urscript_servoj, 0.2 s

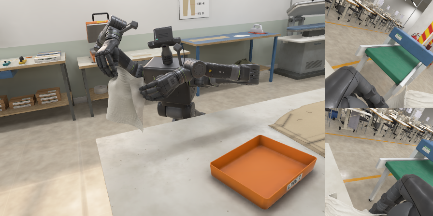R joints 146 9 -99 60 -83 71 -120, 635 20 1176, 17 25 -95, 98 -4 17, 0, tips 15 41 125, 23 48 125, 6 48 126, -13 47 122, -28 49 109. L joints 128 55 -95 95 104 -31 80, 630 136 1116, 17 -92 -36, -98 -19 1, 0, tips 14 -32 123, 20 -44 123, 6 -46 125, -13 -47 122, -27 -49 110. Torso joints 144. Camera 1380 584 1407, -83 -40 -39, -42 91 -6
servoj([2.5477, 0.1642, -1.7296, 1.0413, -1.4433, 1.2435, -2.1019]) # right
rq_move(255) # right
set_thumb([0.015, 0.041, 0.125]) # right
set_index([0.023, 0.048, 0.125]) # right
set_middle([0.006, 0.048, 0.126]) # right
set_ring([-0.013, 0.047, 0.122]) # right
set_little([-0.028, 0.049, 0.109]) # right
servoj([2.2421, 0.9550, -1.6591, 1.6608, 1.8121, -0.5492, 1.3940]) # left
rq_move(255) # left
set_thumb([0.014, -0.032, 0.123]) # left
set_index([0.020, -0.044, 0.123]) # left
set_middle([0.006, -0.046, 0.125]) # left
set_ring([-0.013, -0.047, 0.122]) # left
set_little([-0.027, -0.049, 0.110]) # left
set_torso([0.144])

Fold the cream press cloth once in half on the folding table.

servoj([2.5718, 0.1213, -1.7378, 0.9720, -1.4429, 1.3095, -2.2021]) # right
set_thumb([0.019, 0.072, 0.110]) # right
set_index([0.019, 0.033, 0.118]) # right
set_middle([0.005, 0.038, 0.121]) # right
servoj([2.1838, 0.9302, -1.6142, 1.6411, 1.8845, -0.5349, 1.2924]) # left
set_thumb([0.018, -0.058, 0.112]) # left
set_index([0.019, -0.031, 0.117]) # left
set_middle([0.005, -0.038, 0.121]) # left
set_little([-0.027, -0.049, 0.109]) # left
